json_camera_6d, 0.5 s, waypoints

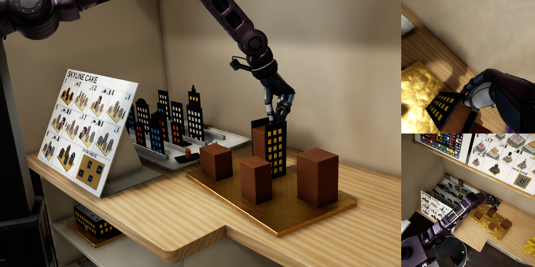R 187 -37 1152, -8 100 1, 86 6 50, 1, tips 12 32 105, 21 46 106, 5 45 105, -8 35 49, -18 35 45. Base. Camera 486, -8 -95 -31
{"arm": {"position": [0.187, -0.037, 1.152], "rotation": [-0.496, -0.048, 0.867, 0.865, 0.062, 0.498], "gripper": 0.001, "thumb": [0.012, 0.032, 0.105], "index": [0.021, 0.046, 0.106], "middle": [0.005, 0.045, 0.105], "ring": [-0.008, 0.035, 0.049], "little": [-0.018, 0.035, 0.045]}, "base": [0.000, 0.000, 0.000]}

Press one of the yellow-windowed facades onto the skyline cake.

{"arm": {"position": [0.183, -0.036, 1.149], "rotation": [-0.496, -0.048, 0.867, 0.865, 0.063, 0.498], "gripper": 0.000, "thumb": [0.013, 0.039, 0.103], "index": [0.020, 0.044, 0.104], "middle": [0.005, 0.042, 0.104], "ring": [-0.008, 0.034, 0.050], "little": [-0.018, 0.035, 0.044]}, "base": [0.000, 0.000, 0.000]}
